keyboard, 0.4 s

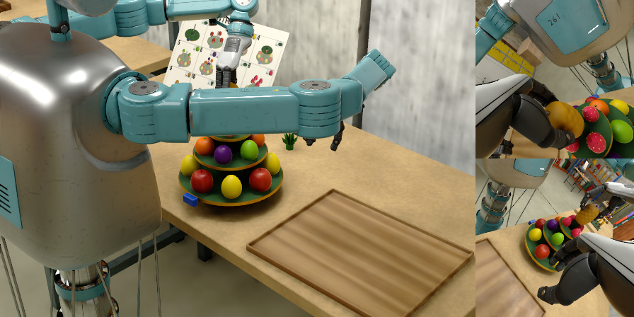R 178 815 1453, -1 100 0, -85 0 52, 42, tips 15 18 124, 21 75 126, 4 75 125. L -36 757 1597, 1 100 -1, 29 1 96, 51, tips 16 -12 125, 21 -78 126, 4 -77 125. Base. Camera 1897, -1 51 86, 100 2 0

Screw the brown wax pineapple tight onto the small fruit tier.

L> f1 z15 thumb -1 11 0 index 0 -10 0 middle 0 -11 0
